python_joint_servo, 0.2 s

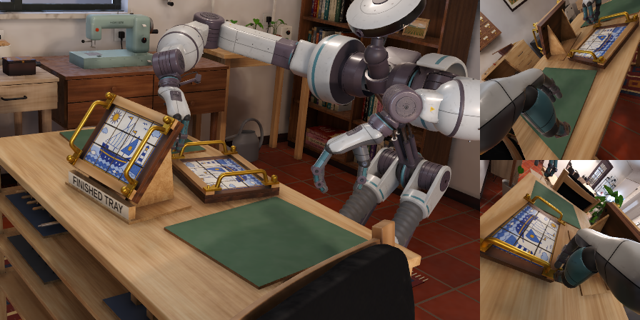R joints -28 113 61 106 115 -47 -35, 730 -305 81, 8 -2 -100, 48 88 2, 7, tips 21 41 153, 30 68 154, 5 69 155. L joints 145 71 -103 118 96 -54 3, 679 257 121, 0 0 -100, -71 70 0, 66, tips 21 -15 153, 30 -101 155, 5 -101 154. Torso joints 286. Base. Camera 1997 1104 693, -70 -63 -32, -69 72 8
right.servo_j([-0.495, 1.967, 1.071, 1.850, 2.003, -0.826, -0.605])
right.gripper.move(0.007)
right.move_thumb(0.021, 0.041, 0.153)
right.move_index(0.030, 0.068, 0.154)
right.move_middle(0.005, 0.069, 0.155)
left.servo_j([2.532, 1.232, -1.803, 2.060, 1.674, -0.946, 0.052])
left.gripper.move(0.066)
left.move_thumb(0.021, -0.015, 0.153)
left.move_index(0.030, -0.101, 0.155)
left.move_middle(0.005, -0.101, 0.154)
torso.move(0.286)
base.move(0.000, 0.000, 0.000)

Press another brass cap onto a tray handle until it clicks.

right.servo_j([-0.500, 1.951, 1.073, 1.862, 2.005, -0.807, -0.615])
right.gripper.move(0.000)
right.move_thumb(0.021, 0.054, 0.150)
right.move_index(0.030, 0.062, 0.152)
right.move_middle(0.006, 0.061, 0.151)
left.move_middle(0.006, -0.100, 0.154)
